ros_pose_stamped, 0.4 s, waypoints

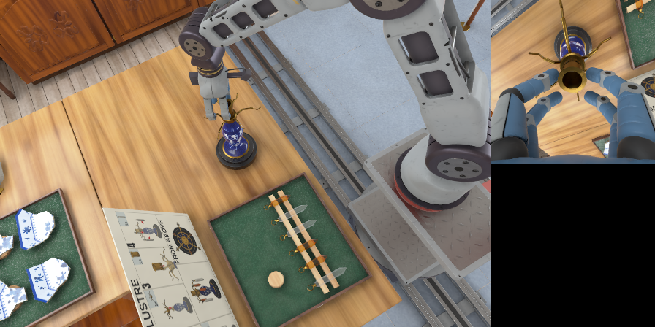R 600 -417 254, 0 0 -100, 47 88 0, 34, tips 19 -25 146, 18 25 147, -18 24 146, -18 -24 146. Base. Camera 755 135 1037, -15 -42 -89, -87 48 -8
pose: {position: {x: 0.5997, y: -0.4174, z: 0.2536}, orientation: {x: 0.242, y: 0.970, z: -0.001, w: 0.001}}
gripper: {position: 0.0337}
thumb: {thumb_x: 0.0186, thumb_y: -0.0250, thumb_z: 0.1461}
index: {index_x: 0.0184, index_y: 0.0247, index_z: 0.1465}
middle: {middle_x: -0.0184, middle_y: 0.0237, middle_z: 0.1460}
ring: {ring_x: -0.0184, ring_y: -0.0240, ring_z: 0.1461}
base: {forward: 0.0000, left: 0.0000, turn_left: 0.000}

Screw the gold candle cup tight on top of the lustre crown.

pose: {position: {x: 0.6003, y: -0.4017, z: 0.2543}, orientation: {x: -0.213, y: 0.977, z: 0.000, w: 0.001}}
gripper: {position: 0.0336}
thumb: {thumb_x: 0.0187, thumb_y: -0.0249, thumb_z: 0.1461}
index: {index_x: 0.0184, index_y: 0.0254, index_z: 0.1462}
middle: {middle_x: -0.0184, middle_y: 0.0233, middle_z: 0.1460}
ring: {ring_x: -0.0184, ring_y: -0.0238, ring_z: 0.1462}
base: {forward: -0.0001, left: -0.0001, turn_left: 0.000}
